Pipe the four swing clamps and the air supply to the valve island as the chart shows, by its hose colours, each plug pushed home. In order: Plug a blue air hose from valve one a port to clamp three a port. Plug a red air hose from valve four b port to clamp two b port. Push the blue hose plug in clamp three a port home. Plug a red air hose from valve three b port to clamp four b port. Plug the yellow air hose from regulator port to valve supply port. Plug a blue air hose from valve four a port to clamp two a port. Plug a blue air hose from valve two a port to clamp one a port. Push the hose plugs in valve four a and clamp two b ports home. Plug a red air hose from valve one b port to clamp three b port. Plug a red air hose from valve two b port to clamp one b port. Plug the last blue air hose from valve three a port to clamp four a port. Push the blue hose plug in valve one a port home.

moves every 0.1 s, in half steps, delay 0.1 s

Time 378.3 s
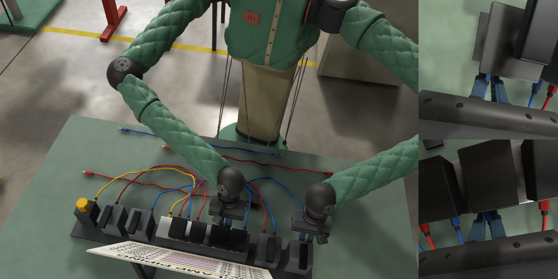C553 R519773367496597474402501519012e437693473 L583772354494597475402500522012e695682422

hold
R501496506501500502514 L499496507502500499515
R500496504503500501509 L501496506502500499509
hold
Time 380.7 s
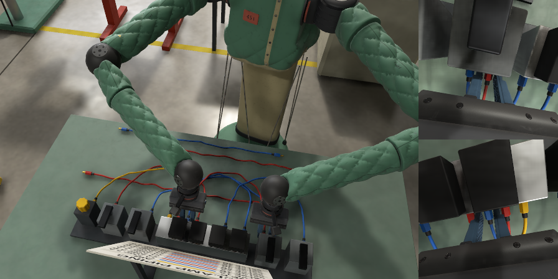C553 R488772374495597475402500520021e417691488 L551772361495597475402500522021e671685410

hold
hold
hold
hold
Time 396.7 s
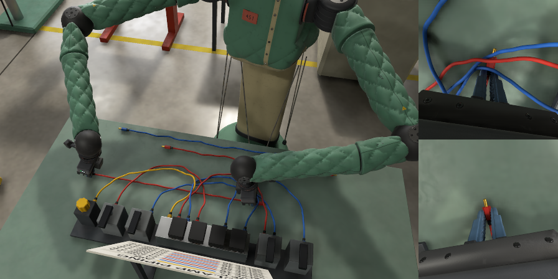C553 R392783427476597505520500598012e382692544 L548783396525597496483500401008e657700407

L482498504
L471498504e456504490
L466498507e451506490
L466498507e454506491
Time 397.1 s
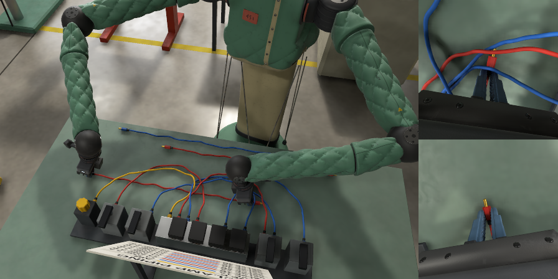C553 R392783427475597505520500598012e382692544 L543783397526597496484500401008e653700406

L473498508
L485498505
hold
L500498500
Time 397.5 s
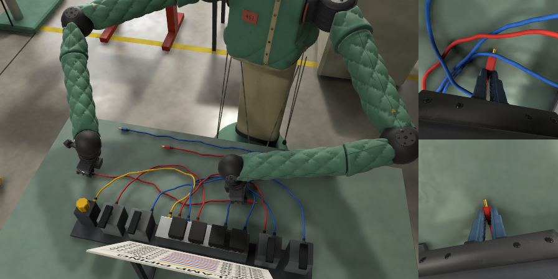C553 R392783427475597505520500598012e382692544 L538783398526596496484500401008e647701405

hold
hold
hold
hold
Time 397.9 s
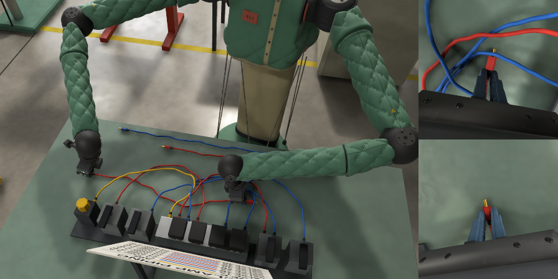C553 R392783427475597505520500598012e382692544 L538783398526597496484500401008e647701405

hold
hold
hold
L503498501500500500519
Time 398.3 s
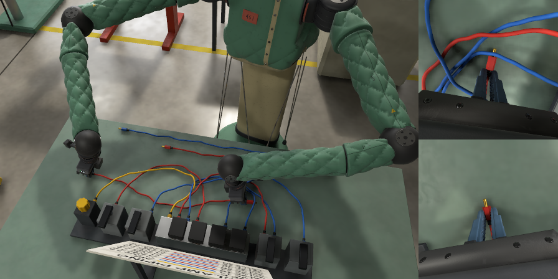C553 R392783427475597505520500598012e382692544 L538783398526597496484500401008e647701405

hold
hold
hold
hold
L509498500
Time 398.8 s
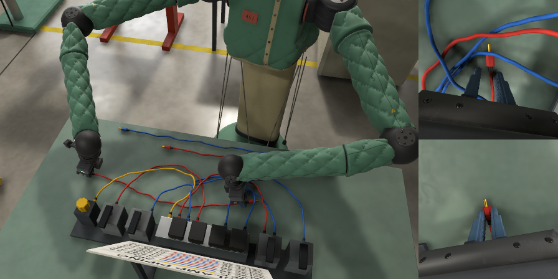C553 R392783427475597505520500598012e382692544 L538783398526597496484500401027e647701405

L519498498
L525498497
L528498498
L522500499
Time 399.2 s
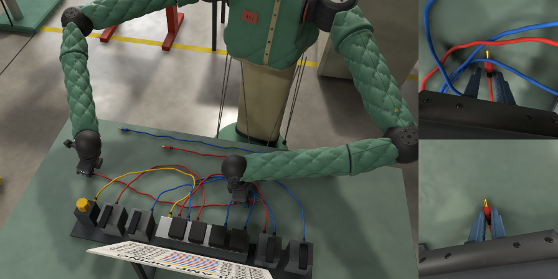C553 R392783427475597505520500598012e382692544 L542783397526597496484500401027e651700406

hold
L503502501500500500473
hold
hold
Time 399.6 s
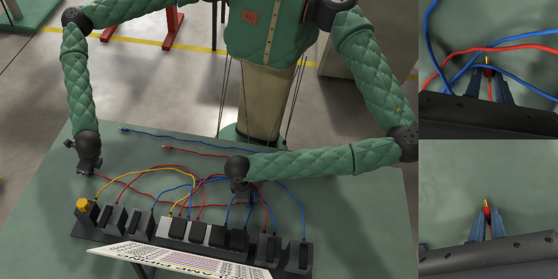C553 R391783427475597505520500598012e382692544 L543783397526597496484500401014e652700406

hold
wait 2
L503500501500500500514
L503498501500500500507
hold
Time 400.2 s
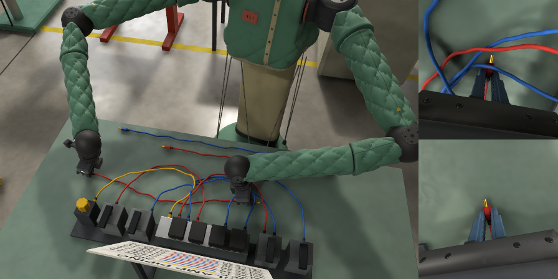C553 R391783427475597505520500598012e382692544 L543783397526597496484500401017e652700406

L504498500
L511498499
L514498498
L511500499
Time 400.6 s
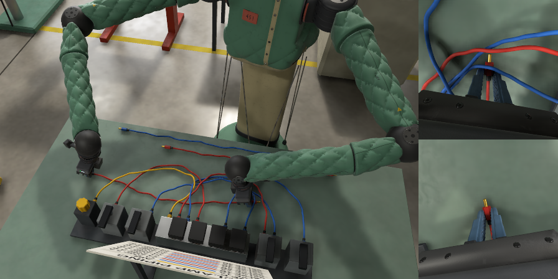C553 R391783427475597505520500598012e382692544 L544783397526597496484500401019e654700406

hold
L503500503
L503500503500500500491
L503502503500500500491
L503502501500500500491
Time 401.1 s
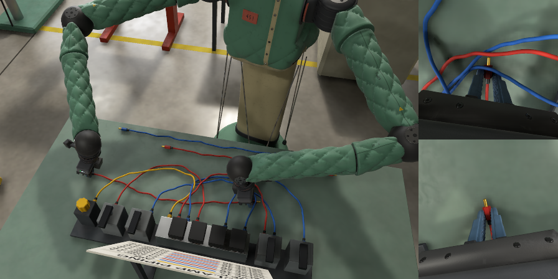C553 R391783427475597505520500598012e382692544 L545783397526597496484500401015e654700406

L503500501500500500494
L503500501500500500494
L503500501500500500494
hold
hold
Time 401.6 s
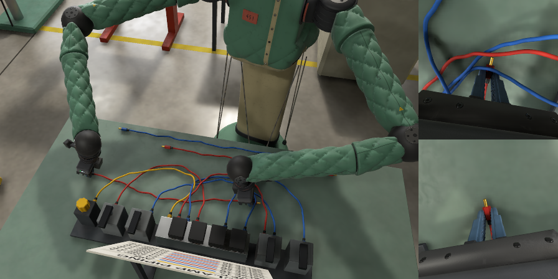C553 R391783427475597505520500598012e382692544 L545783397526597496484500401012e654700406

R503490501 L496500502
R507478501 L486496504
R514448498 L464486508
R521422497500498500500 L450470510500502500500
R527404496500488500500 L454444510500512500500
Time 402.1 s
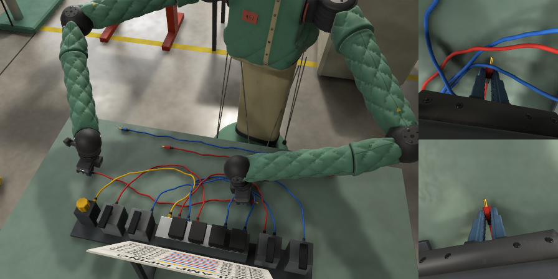C553 R392779427475597505520500598012e382690545 L542782397526597496484500401012e651700406

R535398495500476500500 L468426508500524500500
R543402493500466500500 L478416506498534501500
R550406488500462500500e502464486 L482416504500540500500
R557414485502460499500 L481414502500542500500
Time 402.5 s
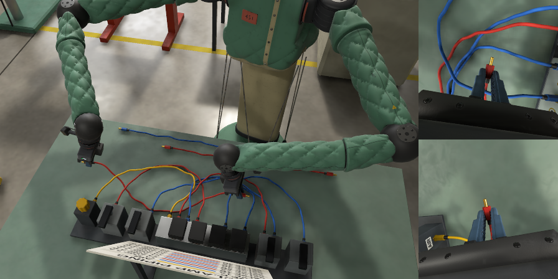C553 R400758426474597500501501600012e380681547 L533767399525596490466499406012e645692403

R564422481502460499500 L485416500502542499500
R574432479500458500500 L490416498500542500500
R582438477500460500500 L497414495501542502500
R588442475500460500500 L507414490501542502500
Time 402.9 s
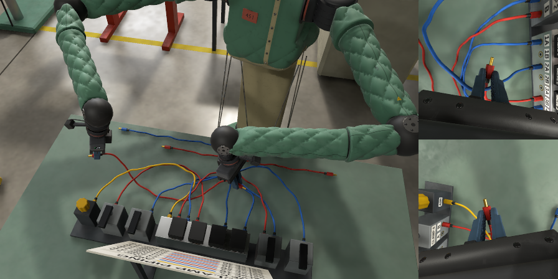C553 R413743422475597493472500596012e381675543 L530750398521596484439500421012e645682402

R588450475502460499500 L514420487502540499500
R590462470501460497500e520488442 L519434474500540500500
R592474462499458498500e524492434 L516458459500542500500e526472503
R586498453499458498500e529502429 L512502450501542502500e520494504
